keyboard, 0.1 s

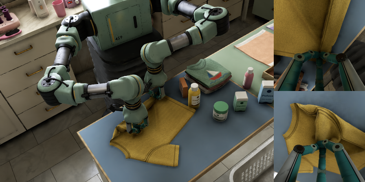R -100 850 648, 1 100 0, 69 -1 73, 2, tips 0 -6 143, 10 -5 141, 8 6 138. L -15 855 832, 0 100 0, -100 0 -3, 1, tips 0 9 143, 8 -3 142, -7 -4 142. Base. Camera 1704, -9 70 71, 99 12 0

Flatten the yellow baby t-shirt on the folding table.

R> d2 f2 s1 z33 L> d1 f1 z29
